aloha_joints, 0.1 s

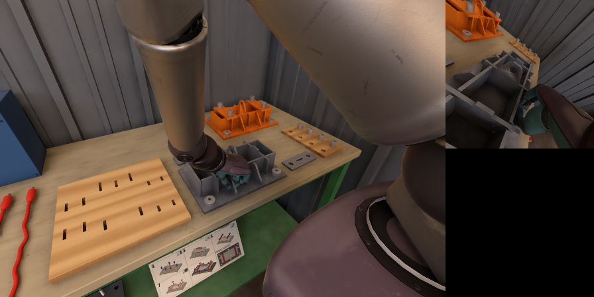R joints -51 54 -29 114 -23 37 139, 418 34 18, 4 -7 -100, 3 -100 7, 3, tips 15 38 124, 24 57 125, 6 56 125, -11 43 56, -22 41 51. Torso joints 771. Base. Camera 60 273 434, 71 -42 -56, -50 -87 1
[-0.892, 0.936, -0.513, 1.992, -0.396, 0.647, 2.418, 0.03, 0.015, 0.038, 0.124, 0.024, 0.057, 0.125, 0.006, 0.056, 0.125, -0.011, 0.043, 0.056, -0.022, 0.041, 0.051, 0.771, 0.000, 0.000, 0.000]

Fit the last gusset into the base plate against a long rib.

[-0.896, 0.910, -0.521, 2.001, -0.399, 0.660, 2.408, 0.10, 0.015, 0.034, 0.124, 0.024, 0.061, 0.125, 0.006, 0.060, 0.125, -0.010, 0.043, 0.056, -0.021, 0.040, 0.052, 0.771, 0.000, 0.000, 0.000]
